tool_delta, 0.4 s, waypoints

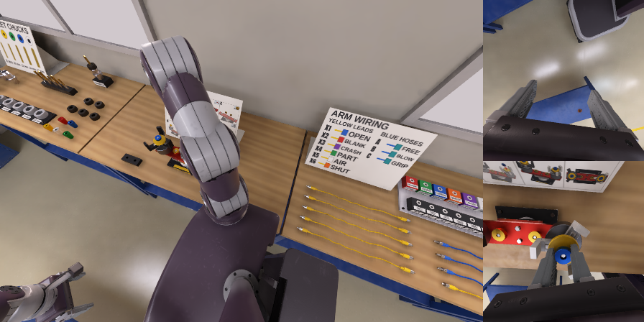R -184 659 416, 1 100 0, 99 -1 -12, 27. L -496 678 -87, 0 100 0, 60 0 -80, 89. Base. Head -69 61. Camera 824, 0 87 49, 100 0 0

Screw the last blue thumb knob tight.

R500500500501499535473 L500500500500500499500 B500500500
